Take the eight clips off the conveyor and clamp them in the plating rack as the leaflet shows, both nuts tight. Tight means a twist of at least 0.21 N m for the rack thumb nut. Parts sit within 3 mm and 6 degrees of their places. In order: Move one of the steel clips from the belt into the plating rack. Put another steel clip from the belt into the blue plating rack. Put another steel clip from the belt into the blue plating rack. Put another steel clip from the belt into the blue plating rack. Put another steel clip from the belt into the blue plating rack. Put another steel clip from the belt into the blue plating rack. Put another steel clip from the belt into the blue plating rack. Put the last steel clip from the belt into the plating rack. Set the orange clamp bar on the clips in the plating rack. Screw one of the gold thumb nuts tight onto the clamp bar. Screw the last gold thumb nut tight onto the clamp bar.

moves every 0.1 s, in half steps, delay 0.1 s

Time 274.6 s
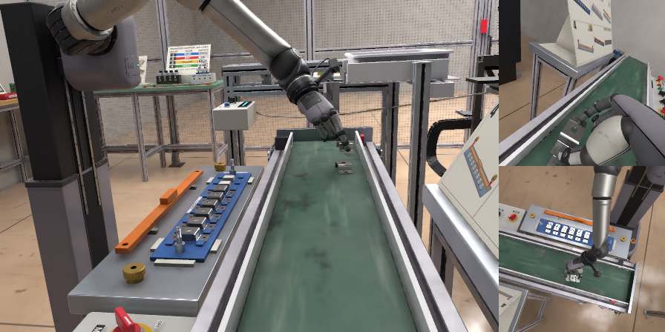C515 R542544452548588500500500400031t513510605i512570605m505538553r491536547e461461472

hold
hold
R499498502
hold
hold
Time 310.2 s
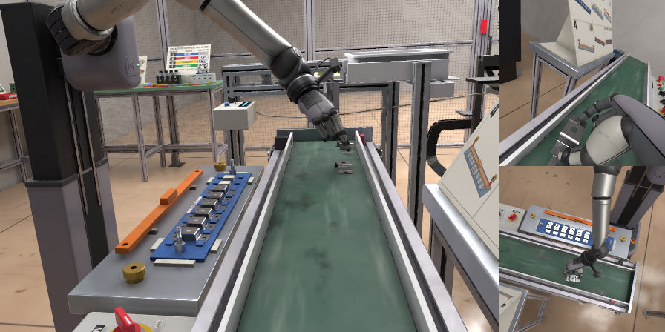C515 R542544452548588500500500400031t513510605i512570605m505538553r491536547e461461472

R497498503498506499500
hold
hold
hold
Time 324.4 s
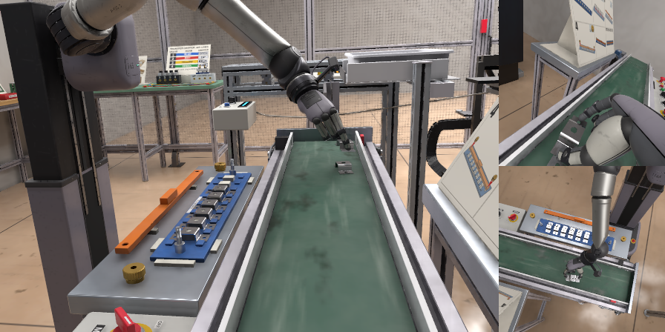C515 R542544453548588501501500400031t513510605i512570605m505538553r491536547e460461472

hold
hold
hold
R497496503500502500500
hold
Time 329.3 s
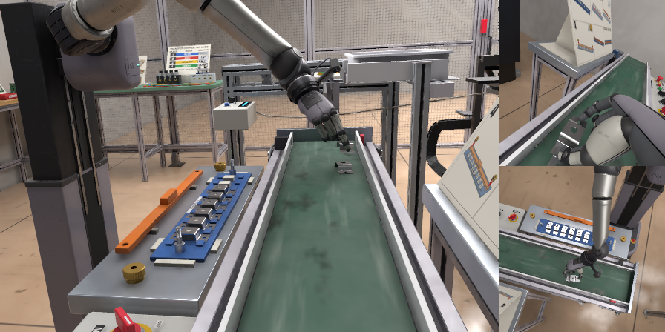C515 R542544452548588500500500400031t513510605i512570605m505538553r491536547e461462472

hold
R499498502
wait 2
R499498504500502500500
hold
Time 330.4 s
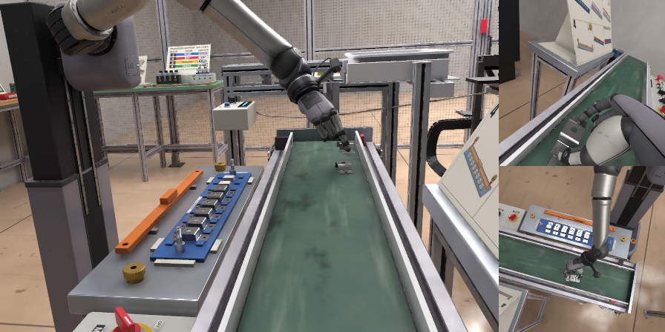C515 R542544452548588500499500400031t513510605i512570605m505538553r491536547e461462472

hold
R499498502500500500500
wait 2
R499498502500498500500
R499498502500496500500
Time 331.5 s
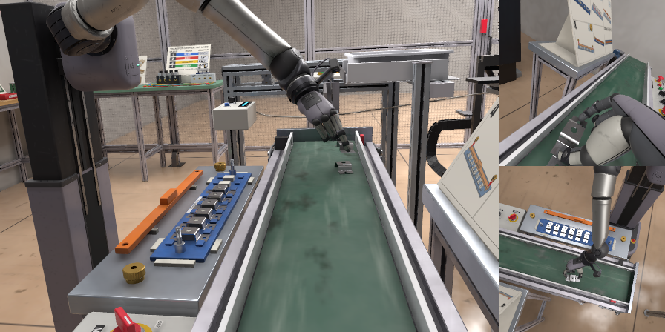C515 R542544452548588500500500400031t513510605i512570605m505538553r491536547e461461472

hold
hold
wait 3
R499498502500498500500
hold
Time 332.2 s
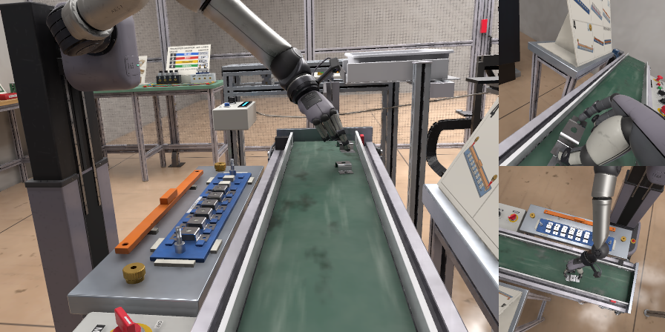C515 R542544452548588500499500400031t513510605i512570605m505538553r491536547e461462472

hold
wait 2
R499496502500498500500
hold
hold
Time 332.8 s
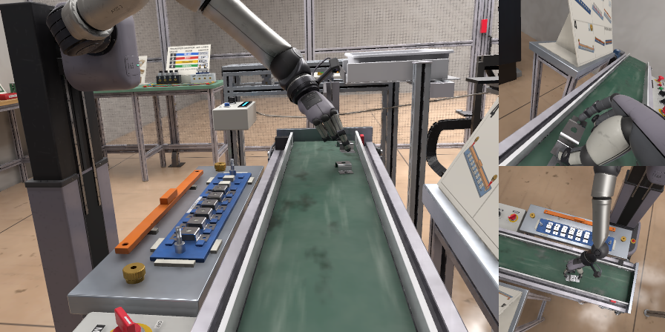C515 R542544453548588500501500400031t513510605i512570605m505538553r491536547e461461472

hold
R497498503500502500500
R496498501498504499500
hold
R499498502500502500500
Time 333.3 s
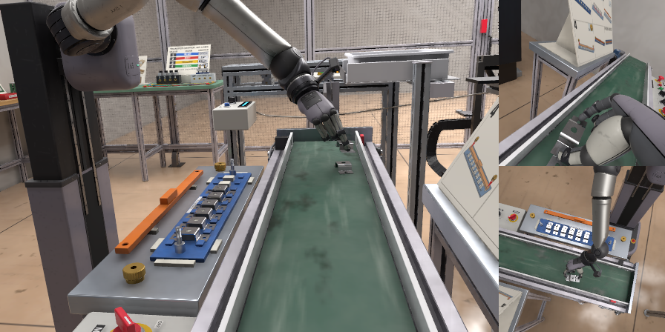C515 R542544452548588500500500400031t513510605i512570605m505538553r491536547e461461472

hold
hold
hold
hold
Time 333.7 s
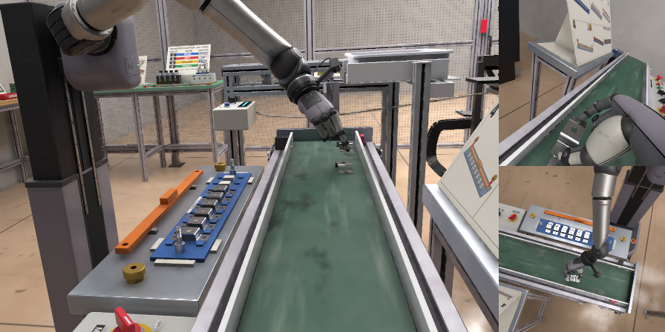C515 R542544452548588500499500400031t513510605i512570605m505538553r491536547e461462472

R497498503498498501500
hold
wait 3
R501496502501500498500
hold
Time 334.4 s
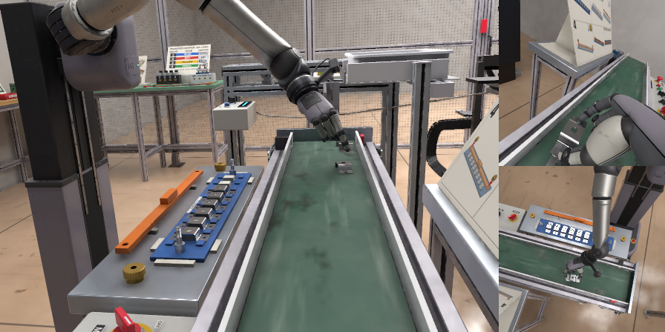C515 R542544452548588499500499400031t513510605i512570605m505538553r491536547e461461472

hold
hold
hold
R497498503498502501500
hold
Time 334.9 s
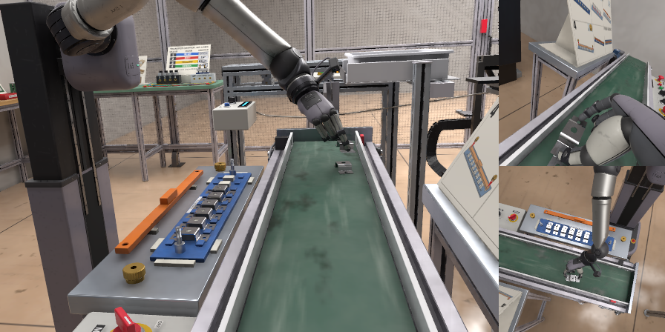C515 R542544452548587500500500400031t513510605i512570605m505538553r491536547e461461472

hold
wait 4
R501496502
R501496504502500501500
hold
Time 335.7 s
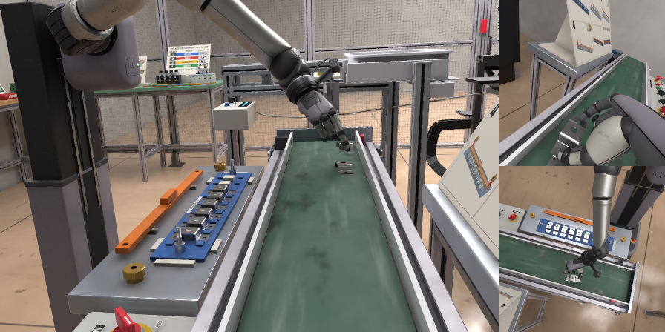C515 R542544452548588499499499400031t513510605i512570605m505538553r491536547e461461473

R499498502
hold
hold
R499498502498498499500
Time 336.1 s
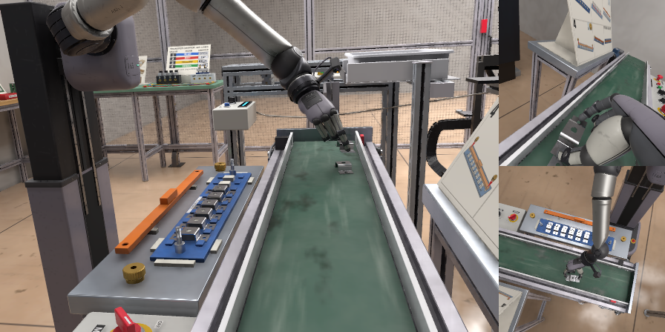C515 R542544452548588500499501400031t513510605i512570605m505538553r491536547e461462472

hold
R497498503
R497498503500498500500
hold
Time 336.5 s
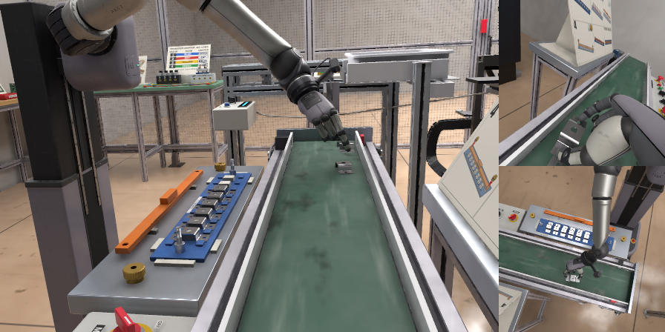C515 R542544453548588500500500400031t513510605i512570605m505538553r491536547e461462472

hold
R498496501500502500500
hold
R499496502
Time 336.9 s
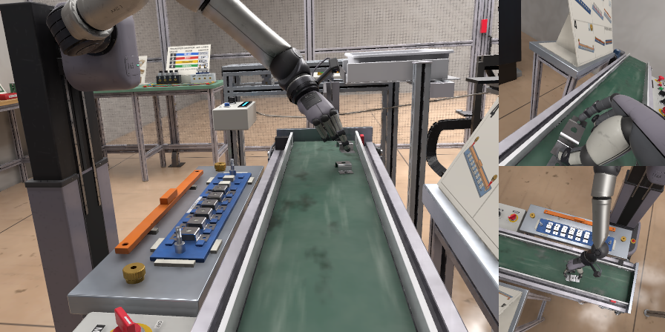C515 R542544452548588500500500400031t513510605i512570605m505538553r491536547e461461472

hold
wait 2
R499498502500502500500
hold
hold
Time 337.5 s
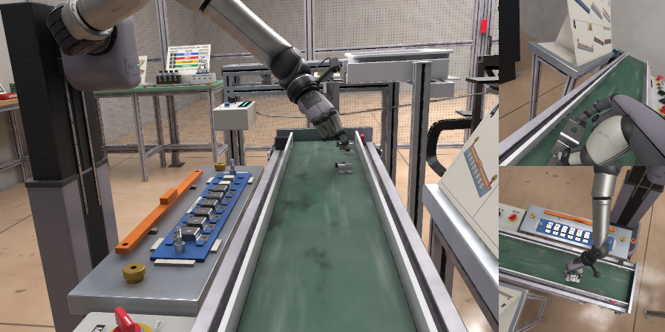C515 R542544452548588500499500400031t513510605i512570605m505538553r491536547e461461472

hold
R499498502498500499500
hold
hold
R497496503500498500500
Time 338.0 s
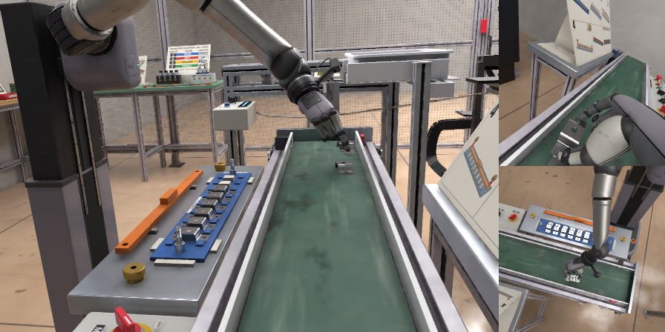C515 R542544452548588499499499400031t513510605i512570605m505538553r491536547e461462473

hold
R498496501
hold
hold
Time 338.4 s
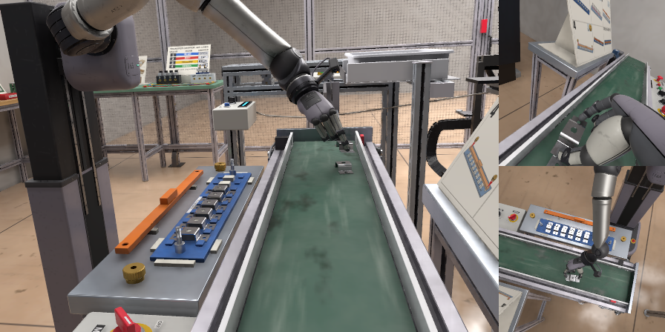C515 R542544452548588500500500400031t513510605i512570605m505538553r491536547e461461472

hold
R499498502500498500500
hold
hold
hold
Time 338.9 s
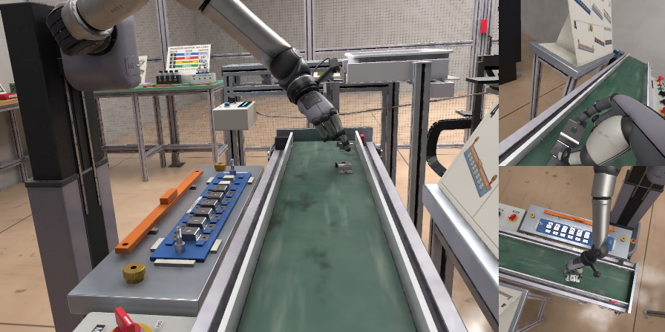C515 R542544452548588500501500400031t513510605i512570605m505538553r491536547e461461472

R499496504500502500500
hold
hold
hold
R499498502500502500500
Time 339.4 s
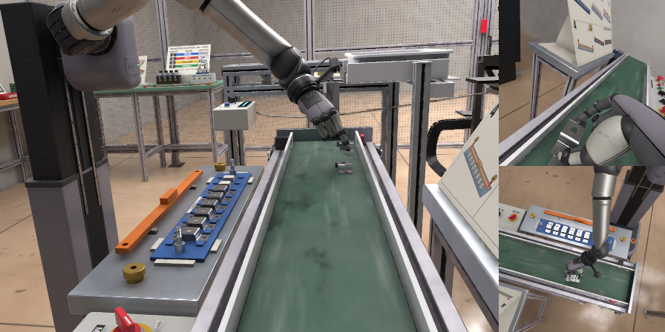C515 R542544452548588500500500400031t513510605i512570605m505538553r491536547e461461472

hold
hold
hold
R496498501
R496498501499498498500
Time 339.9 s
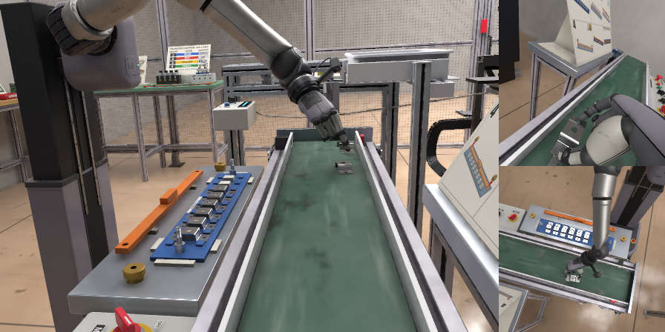C515 R542544452548588499499500400031t513510605i512570605m505538553r491536547e461462473

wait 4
R499498504
hold
hold
hold
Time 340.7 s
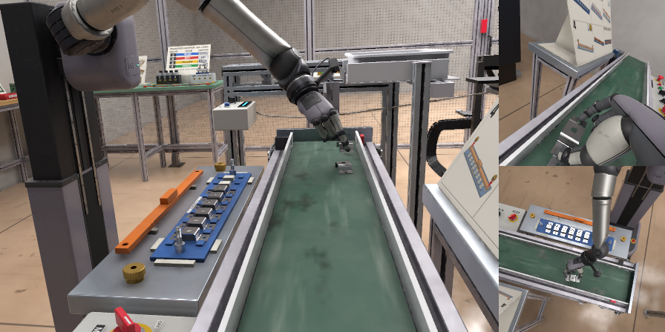C515 R542544452548587500500500400031t513510605i512570605m505538553r491536547e461461472

R499494502499498502500
R499492502499496502500
R499494502500494500500
R499498502500494500500
R499500502
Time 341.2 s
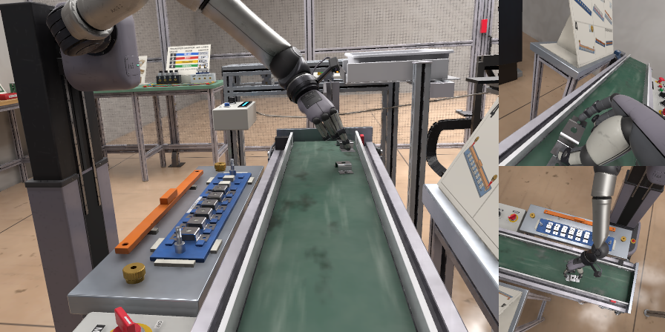C515 R542544453548588501502500400031t513510605i512570605m505538553r491536547e460461472

hold
hold
hold
R499494502500502500500
R499494502500506500500
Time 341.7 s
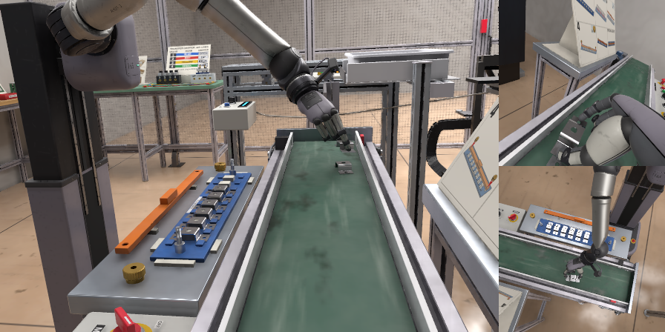C515 R542544453547588501503500400031t513510605i512570605m505538553r491536547e460461472

R499496502499506498500
R499500502499506498500
hold
R499500502500502500500
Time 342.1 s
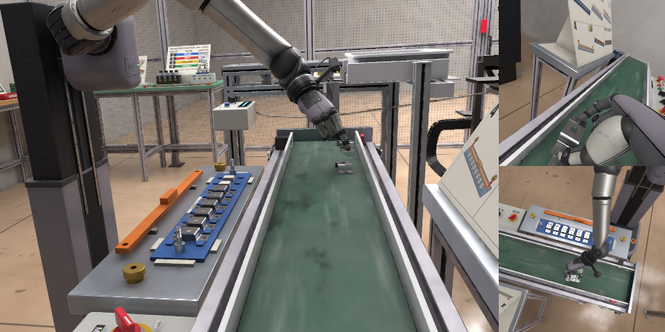C515 R542544453548588500500500400031t513510605i512570605m505538553r491536547e461461472

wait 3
R496498501
R496498501500498500500
hold
hold
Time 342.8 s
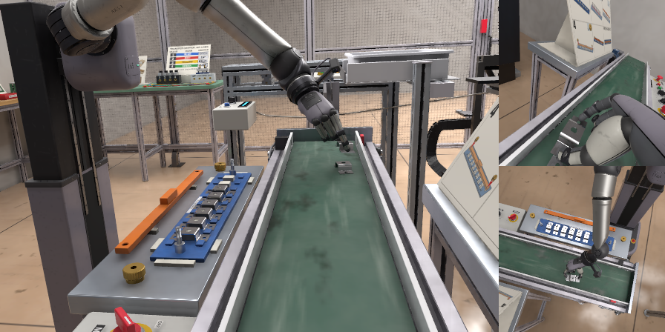C515 R542544452548588500500500400031t513510605i512570605m505538553r491536547e461462472

hold
R499496502
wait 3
R499498502500502500500
hold
hold
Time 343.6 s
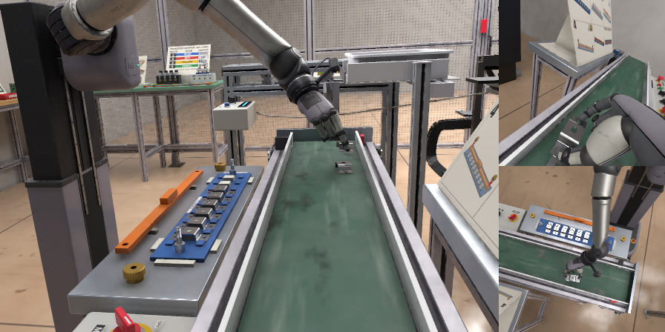C515 R542544452548588500500500400031t513510605i512570605m505538553r491536547e461461472

hold
R499496502
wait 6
R499498502498498499500
hold
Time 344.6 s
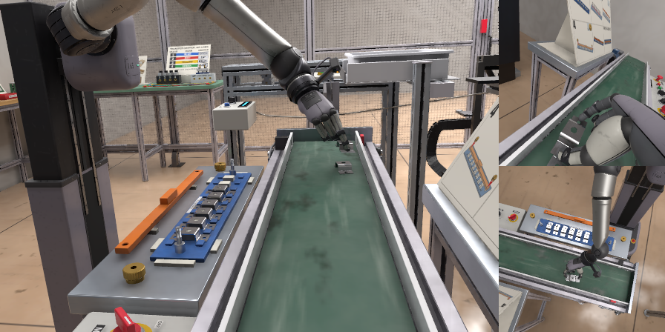C515 R542544452548588500499500400031t513510605i512570605m505538553r491536547e461461472

hold
hold
hold
R499498502502502499500
hold
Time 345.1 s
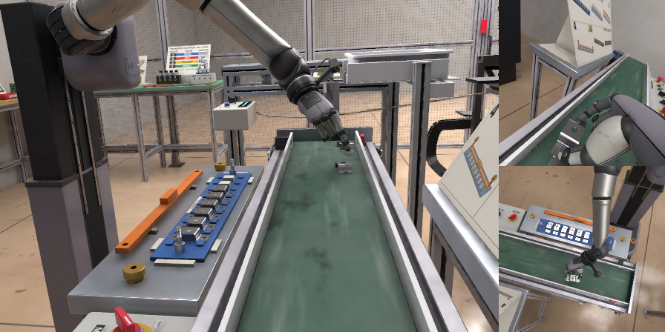C515 R542544452548588499500499400031t513510605i512570605m505538553r491536547e461461472

hold
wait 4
R497496503499500502500
R497496503499502502500
hold
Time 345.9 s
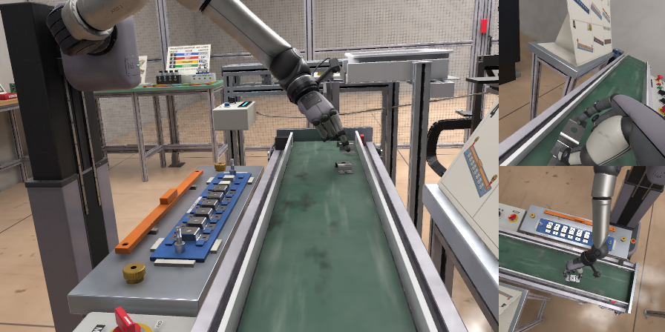C515 R542544452548588500499500400031t513510605i512570605m505538553r491536547e461462472

hold
hold
R499498502
R499498502499498498500
hold
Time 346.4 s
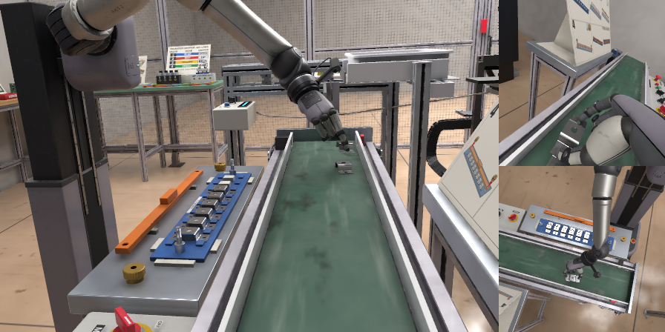C515 R542544452547588499498500400031t513510605i512570605m505538553r491536547e461462473

hold
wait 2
R499498504
hold
hold
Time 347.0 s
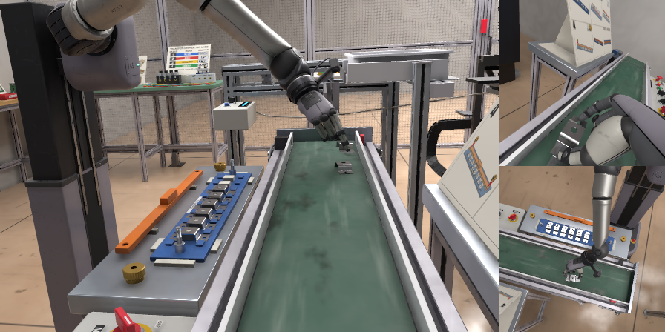C515 R542544452548588499499500400031t513510605i512570605m505538553r491536547e461461472

hold
hold
R499496502502498499500
hold
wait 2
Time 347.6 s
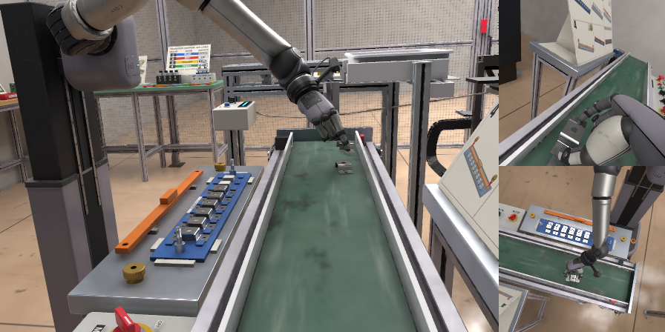C515 R542544453548588500500500400031t513510605i512570605m505538553r491536547e461461472

R499498502498502501500
R498498501498504501500
hold
hold
R499498502
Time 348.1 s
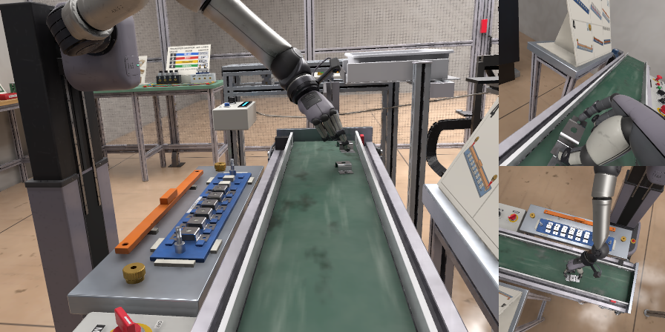C515 R542544452548588499499500400031t513510605i512570605m505538553r491536547e461462473

hold
hold
hold
R499498502500498500500
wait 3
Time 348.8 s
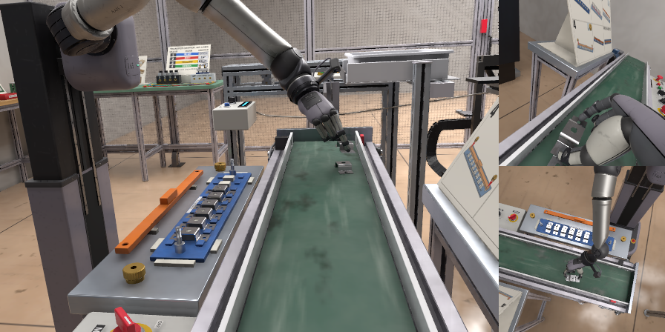C515 R542544452548588500499500400031t513510605i512570605m505538553r491536547e461462472

R499496502
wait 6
R497498503500498500500
hold
R496496501500498500500
hold
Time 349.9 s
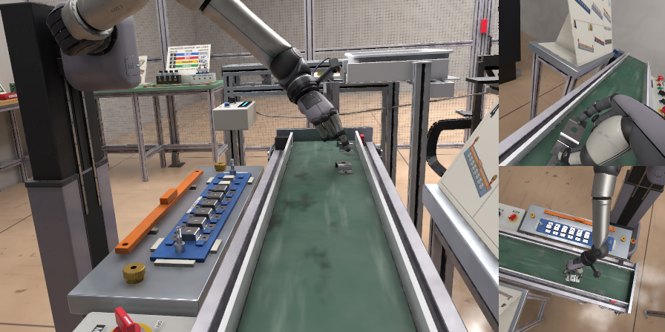C515 R542544452548588500500500400031t513510605i512570605m505538553r491536547e461461472

hold
R499498502
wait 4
R501498502
hold
hold
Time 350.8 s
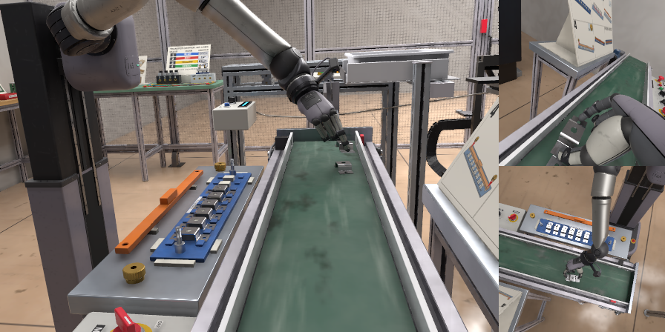C515 R542544452548588500501500400031t513510605i512570605m505538553r491536547e461461472

R499496502499502498500
hold
hold
hold
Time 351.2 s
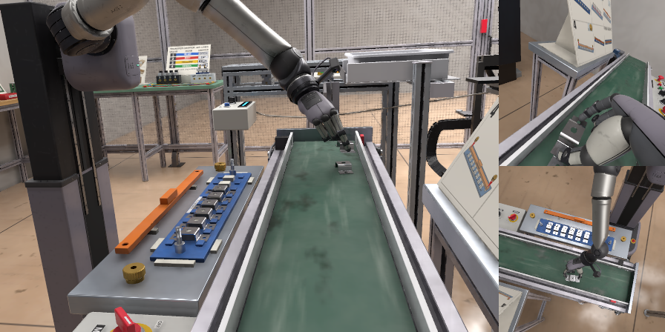C515 R542544452548588500500500400031t513510605i512570605m505538553r491536547e461462472

R497498505498498501500
hold
hold
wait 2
R499498502501502502500
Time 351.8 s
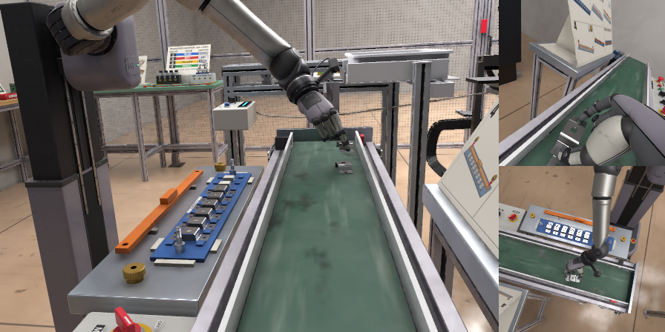C515 R542544452548588500501499400031t513510605i512570605m505538553r491536547e461461472

hold
hold
hold
R499498502501502498500
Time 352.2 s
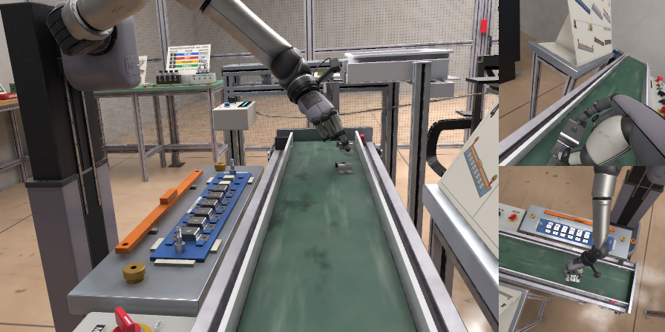C515 R542544452547588500500500400031t513510605i512570605m505538553r491536547e461462472

R499498502501504498500
hold
hold
R499496502498500501500
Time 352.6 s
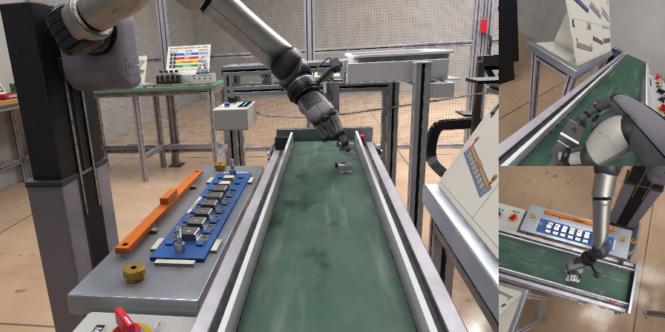C515 R542544452548588499498500400031t513510605i512570605m505538553r491536547e461462473

R497496503498498501500
hold
hold
hold
hold
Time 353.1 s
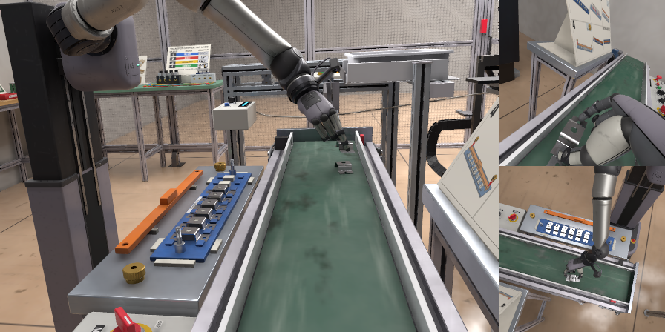C515 R542544452548588499499500400031t513510605i512570605m505538553r491536547e461461473

R501498502500498500500
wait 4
R497496503
hold
hold
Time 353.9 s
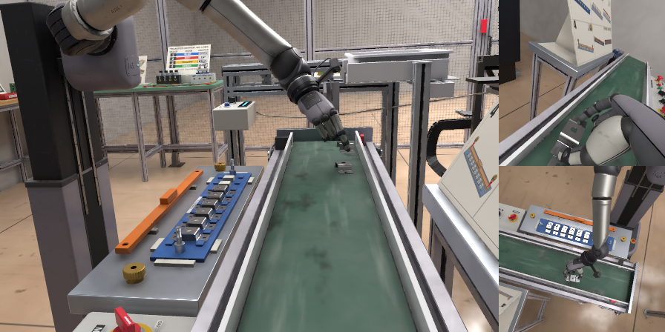C515 R542544452548588500500500400031t513510605i512570605m505538553r491536547e461462472

hold
R499498502500502500500
hold
R499498502
hold
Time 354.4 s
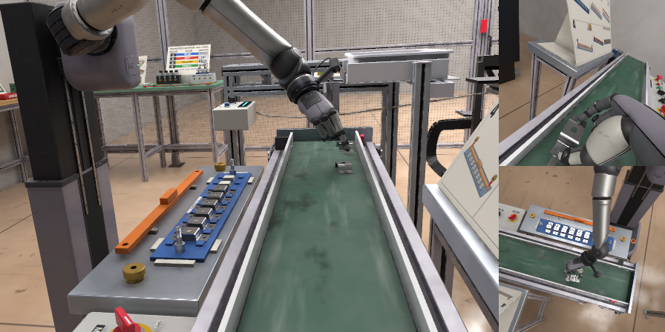C515 R542544452548588499499500400031t513510605i512570605m505538553r491536547e461462472

hold
R499498502499500498500
hold
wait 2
R499496502500496500500
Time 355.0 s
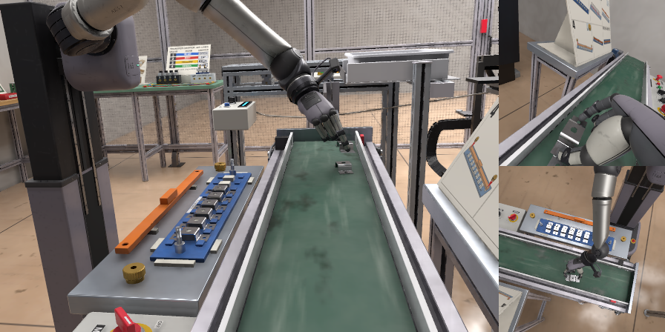C515 R542544452548588499499500400031t513510605i512570605m505538553r491536547e461462472

hold
R498496501500496500500
R499498502
R499498502
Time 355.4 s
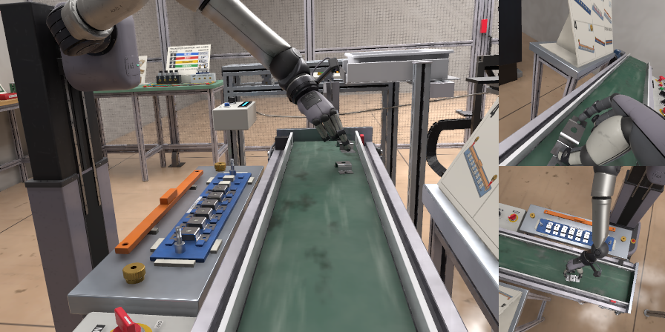C515 R542544452548588501501500400031t513510605i512570605m505538553r491536547e461461472

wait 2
R499498502498504501500
R499498502498506501500
hold
R499496504500502500500
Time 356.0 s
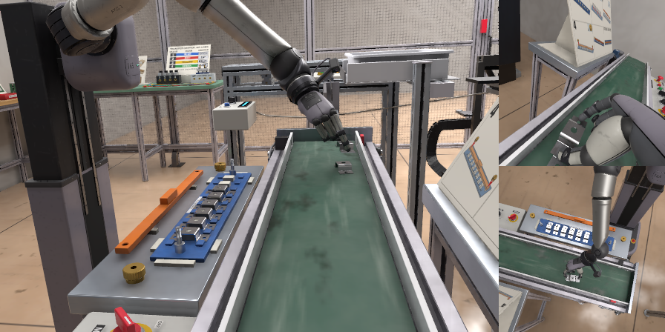C515 R542544452548588499499499400031t513510605i512570605m505538553r491536547e461462473

hold
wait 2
R496498501
hold
hold
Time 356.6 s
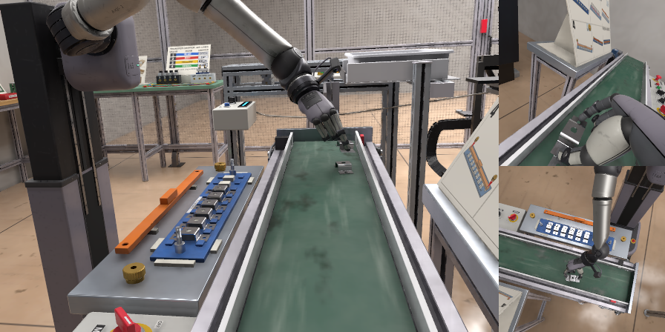C515 R542544453548588499498500400031t513510605i512570605m505538553r491536547e461462473

hold
R499498502500498500500
R499498502500496500500
hold
hold
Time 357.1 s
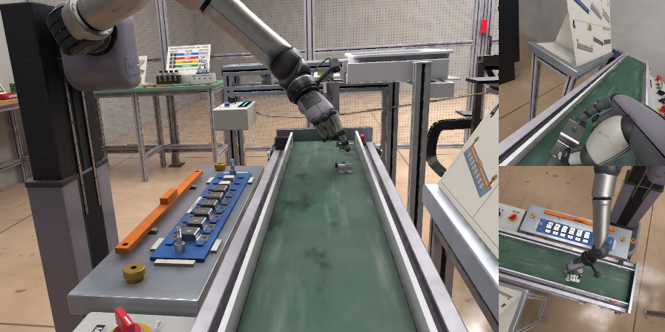C515 R542544452548588499499500400031t513510605i512570605m505538553r491536547e461462472

hold
R499496502500502500500
R499496502500504500500
R499496504500504500500
hold
